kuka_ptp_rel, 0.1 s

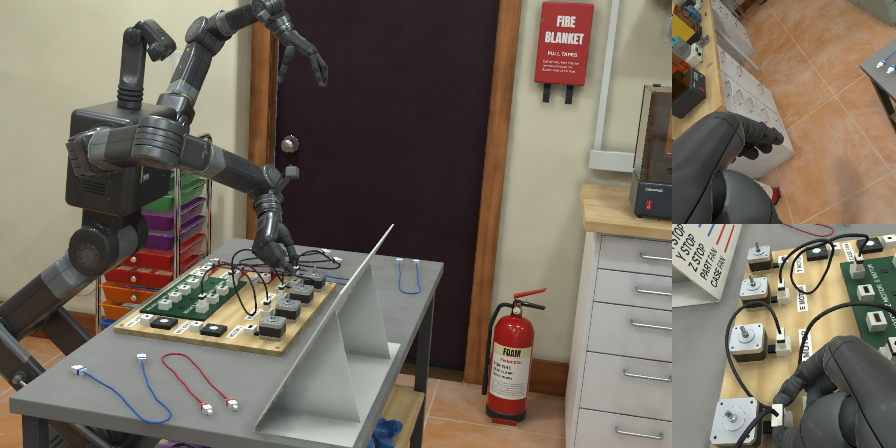R joints 115 39 -123 106 -119 94 11, 561 -303 917, 67 -7 -74, -28 -94 -17, 4, tips 7 34 124, 17 61 126, 7 45 63, -10 43 56, -22 42 51. L joints 4 137 39 99 123 -76 35, 405 267 1261, 0 0 -100, -100 0 0, 96, tips 15 12 123, 21 -106 124, 4 -106 125, -13 -107 122, -28 -104 102. Torso joints 231. Base. Camera 1040 -2108 1498, -21 95 -25, 97 22 5

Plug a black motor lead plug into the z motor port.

R: PTP_REL {A1 -0.20, A2 -0.01, A3 -0.07, A4 0.00, A5 -0.17, A6 -0.09, A7 0.16}
R: GRIP(0.0)
